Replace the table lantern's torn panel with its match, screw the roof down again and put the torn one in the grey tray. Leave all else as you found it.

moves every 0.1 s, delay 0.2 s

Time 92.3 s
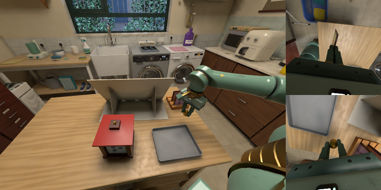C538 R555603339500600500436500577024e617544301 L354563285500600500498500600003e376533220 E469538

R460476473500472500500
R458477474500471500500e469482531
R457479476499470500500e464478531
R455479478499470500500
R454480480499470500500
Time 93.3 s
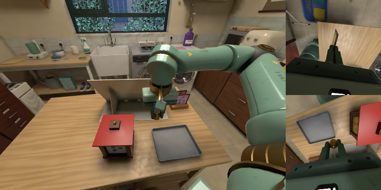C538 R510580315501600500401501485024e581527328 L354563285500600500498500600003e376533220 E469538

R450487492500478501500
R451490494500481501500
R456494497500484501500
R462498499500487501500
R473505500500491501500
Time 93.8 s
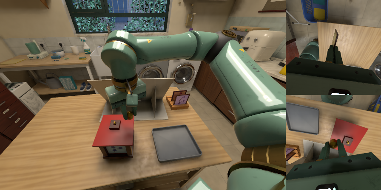C538 R485573310501600500416501446024e553519331 L354563285500600500498500600003e376533220 E469538

R482511500500494501500
R491512500
R497509500
R500505500
hold
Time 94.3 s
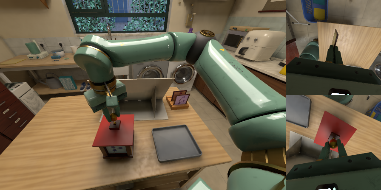C538 R472576310501600500425500434024e541520331 L354563285500600500498500600003e376533220 E469538

hold
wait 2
R500501499
R500503500
R500505500
R500505500
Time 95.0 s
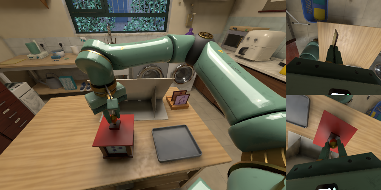C538 R471578310500600500425500434024e541521331 L354563285500600500498500600003e376533220 E469538

R500505499
R500505499
R501505499
R501505500
hold
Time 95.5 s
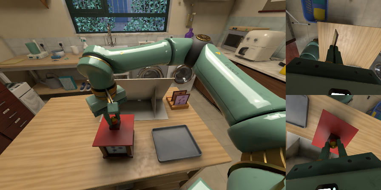C538 R471581310500600500425500434024e540523331 L354563285500600500498500600003e376533220 E469538

hold
R500500500500523500500
R500500500500546500500
R500500500500556500500
R500500500500557500500
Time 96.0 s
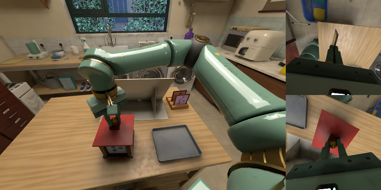C538 R471582311500600500418500443024e540524332 L354563285500600500498500600003e376533220 E469538

R500500500500557500500
R500500500500556500500
R501500500500556500500
R501500500500557499500
R501500500500557499500e497514502
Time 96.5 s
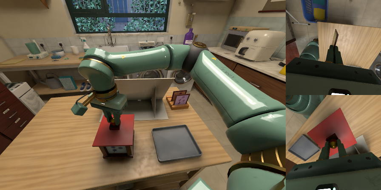C538 R471582310500600500414500550024e540529333 L354563285500600500498500600003e376533220 E469538

R501500500500556500500
R501500500500557500500
R501500500500557500500
R501500500500556500500
R501500500499556500500
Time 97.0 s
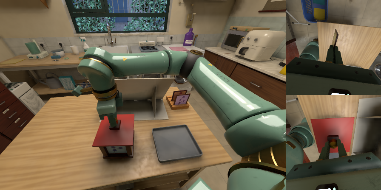C538 R471582310500600500489500599024e540534333 L355563285500600500498500600003e376533220 E469538

R501500499499557500500
R501500499500557500500e497516500
R501500499500556500500
R501500499499556500500
R501500499499556500500
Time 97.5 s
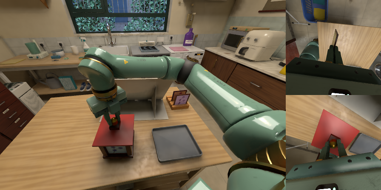C538 R471582311500600500580500560024e538541334 L354563285500600500498500600003e376533220 E469538

R501500499499556500500e498509499
R501500499500556500500e499503500
R501500499500556499500e499500500
R500500499499557499500e499500500
R500500499500557500500e500501500
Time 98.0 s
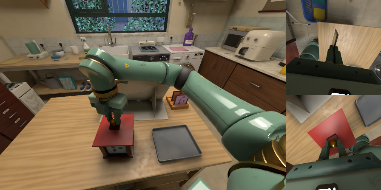C538 R471582311500600500592501462024e537546334 L354563285500600500498500600003e376533220 E469538

R500500499500556500500
R500500499499552500514
R500500499499534500509
hold
R500500500500502500500
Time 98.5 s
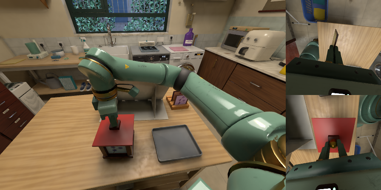C538 R471582310500600500516500401036e537548333 L354563285500600500498500600003e376533220 E469538

hold
hold
hold
R501499500500477500500
R501499500500454500500
R501499499500445500500
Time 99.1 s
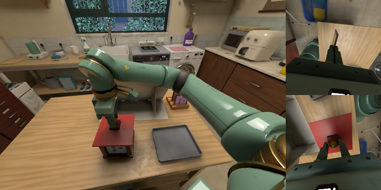C538 R471583310500600500508500400033e536549333 L354563285500600500498500600003e376533220 E469538

R500499499500444501500
R500498499500444501500
R501498499500444501500
R501499499500444500500
R500500500501445500500
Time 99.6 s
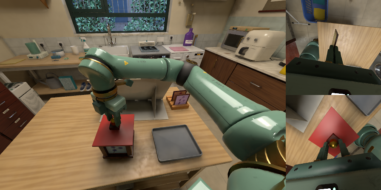C538 R471582310500600500589500454033e538542334 L354563285500600500498500600003e376533220 E469538

R500499500500445501500
R501499500500444501500
R501499500500444500500
R500499499500444500500
R499499499500444501500e501493499
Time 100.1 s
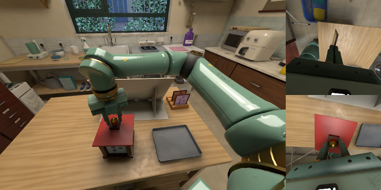C538 R471582311500600500586500551033e540534333 L354563285500600500498500600003e376533220 E469538

R500500499500445501500
R501500500500445500500
R501499500500444500500
R500499499500444500500
R500499499500444501500
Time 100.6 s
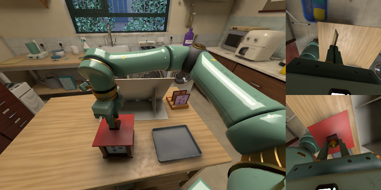C538 R471582311500600500501500600033e540529333 L354563285500600500498500600003e376533220 E469538

R500499500500444501500
R501500500500444500500
R501500499500444500500
R501500499500444500500
R500499499500445500500
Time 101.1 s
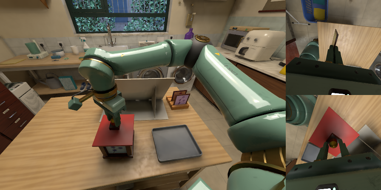C538 R471582311500600500415500552033e541523332 L354563285500600500498500600003e376533220 E469538

R500499500500444500500
R500499500499444500500
R501499500500448500500
R501499499500467500500
hold
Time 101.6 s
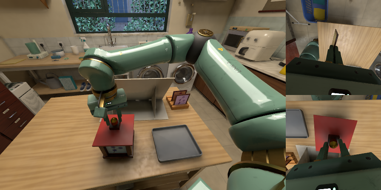C538 R471582311500600499411500455033e541519330 L354563285500600500498500600003e376533220 E469538

hold
R500500500500500500466
hold
hold
hold
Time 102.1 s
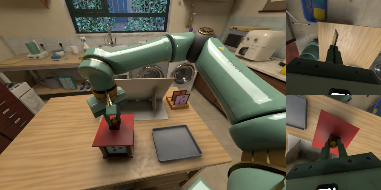C538 R471582311500600500422500438025e540518330 L354563285500600500498500600003e376533220 E469538

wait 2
R501500500500523500500
R500500500500546500500
R501500500500556500500
R501500500500556500500
R501500500500556499500e500510503
R501500500500556499500
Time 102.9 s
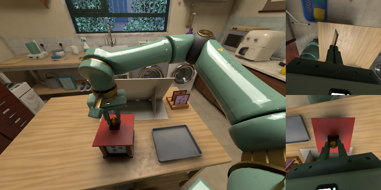C538 R471582311500600499400500496025e541521331 L354563285500600500498500600003e376533220 E469538

R501500500500556499500
R501500500500555499500
R501500500500555499500
R501500500500556499500
R502500500500556499500
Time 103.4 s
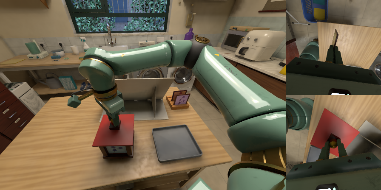C538 R471582311500600500436500577025e541525332 L355563285500600500498500600003e376533220 E469538

R502500499500556500500
R501500499500556500500
R501500499499556499500e498514502
R502500499499556499500
R502500499500556500500
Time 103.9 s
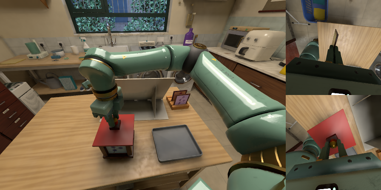C538 R471582311499600500533500594025e541529333 L355563285500600500498500600003e376533220 E469538

R501500499500556500500
R501500499500555500500
R501499499499555500500
R501499499499556500500
R501499499500556500500
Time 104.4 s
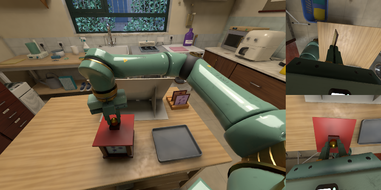C538 R471582311500600501598500521025e540536334 L354563285500600500498500600003e376533220 E469538

R501499499500556499500e496516500
R501499499499556500500
R501499499499556500500
R500499499499556500500
R500499499500552499514
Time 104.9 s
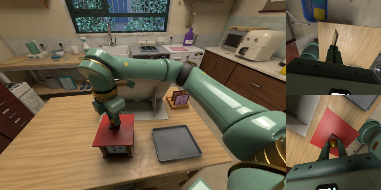C538 R471582311500600500568500427025e538543334 L354563285500600500498500600003e376533220 E469538

R500499500500533499509
R500500500499512500500
hold
hold
hold
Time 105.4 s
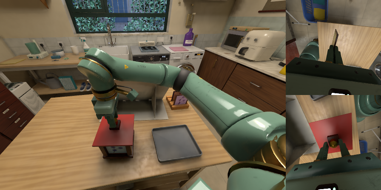C538 R471582311500600500504500400034e537548333 L354563285500600500498500600003e376533220 E469538

R501499499500477500500
R501499499501455500500
R501499499501445501500
R500500499500444501500
R500500499500444500500
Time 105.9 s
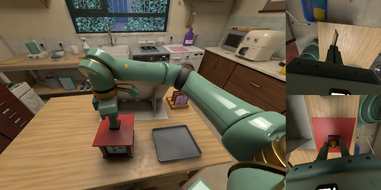C538 R471582311500600500545500411034e538544334 L354563285500600500498500600003e376533220 E469538

R500499500500444500500
R501499500500444500500
R501499500500444500500e503490500
R501499499500444500500
R500499499500444501500
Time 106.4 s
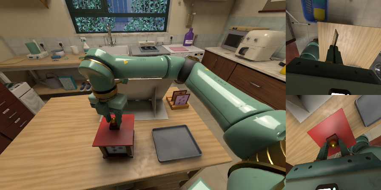C538 R471583311500600500598500482034e539538334 L354563285500600500498500600003e376533220 E469538

R500500499500445501500
R500499500500445500500
R500499500500444500500
R500499499500444501500
R501500499500445501500
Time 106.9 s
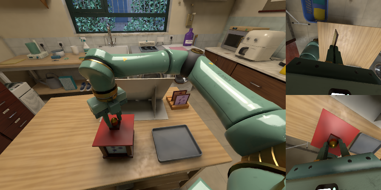C538 R471583311500600500567500575034e540532333 L354563285500600500498500600003e376533220 E469538

R501500499500444500500
R500499500500444500500
R500499500500444500500
R501499499500445500500
R501499499500444500500
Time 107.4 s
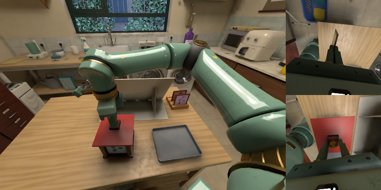C538 R471583311500600500470500595034e540526332 L354563285500600500498500600003e376533220 E469538

R500499500499444500500
R500499500499444500500
R500500500500445501500
R501500499500445501500
R501499499500444500500
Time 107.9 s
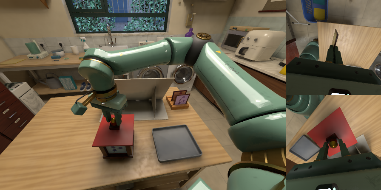C538 R471582311501600500403501524034e540521331 L354563285500600500498500600003e376533220 E469538

R501499499500447500500
R500499500500467500500
R500500500500488500500
hold
R501500499500500500466
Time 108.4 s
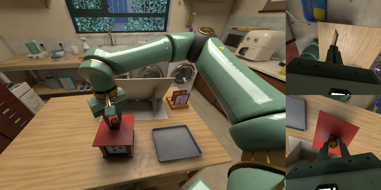C538 R471582311500600500420500439034e541518330 L354563285500600500498500600003e376533220 E469538

R501499499
hold
hold
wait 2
R500499500500523500500
R500499500500546500500
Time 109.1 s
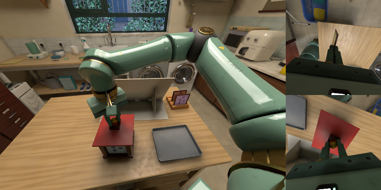C538 R471583310500600500422500438024e541518330 L354563285500600500498500600003e376533220 E469538

R500499500500555500500e501509503
R501499500500555500500
R501499500500556500500
R501499500500556499500
R501499500500556499500
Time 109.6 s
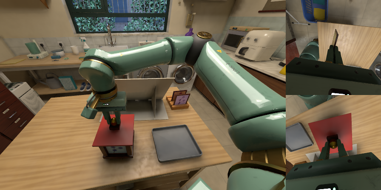C538 R471583310500600500400500506024e541521331 L354563285500600500498500600003e376533220 E469538

R501499500500556499500
R501499500500556499500
R502499500500556499500
R502499500500556499500
R502499499500556499500e498512502
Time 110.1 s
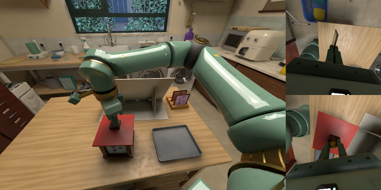C538 R471583311500600500453500588024e541525332 L354563285500600500498500600003e376533220 E469538

R501499499500556500500
R501499500499556500500
R501499499499556500500
R501499499500556500500
R501499499500556500500
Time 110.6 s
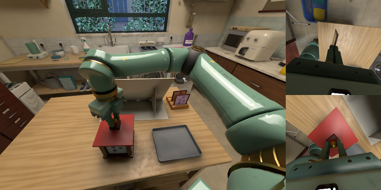C538 R471583311500600500551500586024e540531333 L354563285500600500498500600003e376533220 E469538

R501499499499556500500
R501499499499556500500
R501499499500556500500
R501499499500556500500
R500499499500555500500e496516500
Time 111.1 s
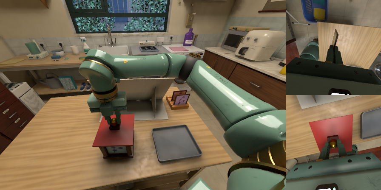C538 R471583311500600500600500500024e540537334 L354563285500600500498500600003e376533220 E469538

R500499499500555500500
R500499499499556500500
R500499499499556500500
R500499500499552500514
R500498500499533500509
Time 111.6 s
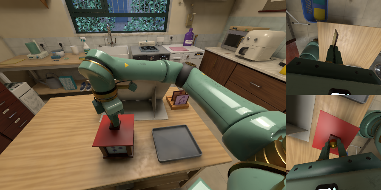C538 R472583310500600500552500415024e538544334 L354563285500600500498500600003e376533220 E469538

hold
R500500499500502500500
hold
hold
hold
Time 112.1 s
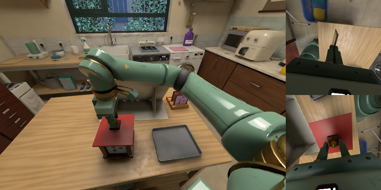C538 R471583311500600500504500400033e537548333 L354563285500600500498500600003e376533220 E469538

R501499500500477500500
R501499500500454500500
R501499499500445500500
R500500499500444500500
R500500499500444501500
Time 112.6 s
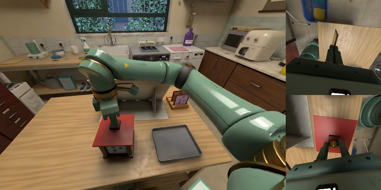C538 R471583311500600500545500411033e538545334 L354563285500600500498500600003e376533220 E469538

R500499500500444501500
R501499500500444501500e502490500
R501499500500444500500
R500499499500444500500
R500499499500445501500
